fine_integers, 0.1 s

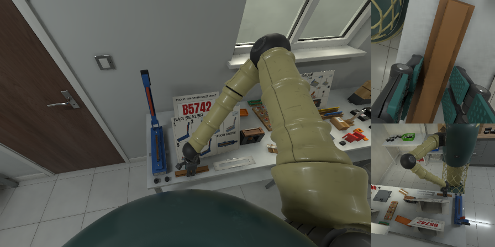R 469 -83 21, 0 0 -100, 100 5 0, 36. Base. Head -8 49. Camera 127 -11 849, 65 -9 -76, -13 -99 0
46923,-8280,2085,-21643,-22727,-57,3553,0,0,0,-1321,8564

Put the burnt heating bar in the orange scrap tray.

46953,-8206,3064,-21646,-22723,-58,3550,-10,0,-2,-1342,8541
